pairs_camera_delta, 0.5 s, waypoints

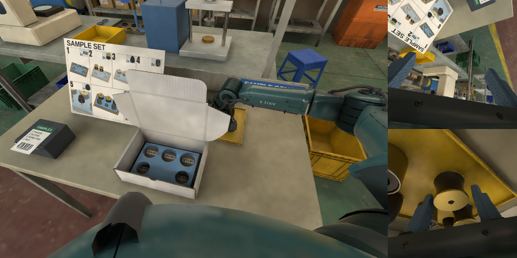R 62 -33 712, -24 38 89, -80 45 -40, 58. L -410 -203 303, -35 12 93, -84 41 -37, 110. Base. Head -17 49. Camera 549, 0 -66 -75

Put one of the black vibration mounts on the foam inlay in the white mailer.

R: position x=+1 y=-9 z=-7 rotation rx=-0.1 ry=+0.5 rz=+0.0 grip=-19 | L: rotation rx=-0.2 ry=+0.1 rz=-0.2 | base forward=+0 left=+0 turn_left=+0.0
